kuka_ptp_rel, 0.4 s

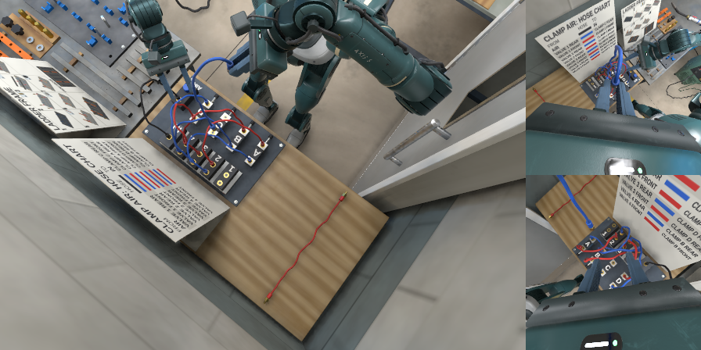R joints 97 48 -82 115 94 -63 9, 459 -69 335, 31 53 -79, 87 -50 0, 44. L joints 135 43 -80 93 121 -88 13, 410 118 605, 40 -47 -79, -76 -64 -1, 12. Torso joints 489. Base. Camera 640 366 1208, -15 -12 -98, -62 79 0

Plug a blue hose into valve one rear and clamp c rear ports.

L: GRIP(0.1)
